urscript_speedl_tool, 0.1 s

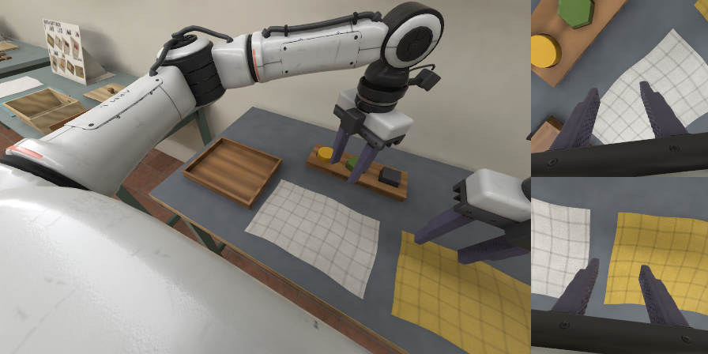R 325 331 115, 4 100 6, 86 0 -51, 58. L 192 319 297, 4 100 2, 38 1 -93, 58. Base. Camera 447, 0 76 65, 100 0 0

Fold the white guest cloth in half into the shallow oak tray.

speedl(in_tool([-0.086, -0.010, -0.001, 0.02, -0.04, 0.04]), a=5) # right
rq_move(151) # right
speedl(in_tool([-0.009, -0.009, 0.004, -0.01, -0.03, 0.69]), a=5) # left
rq_move(151) # left
set_base([0.000, 0.000, 0.00])
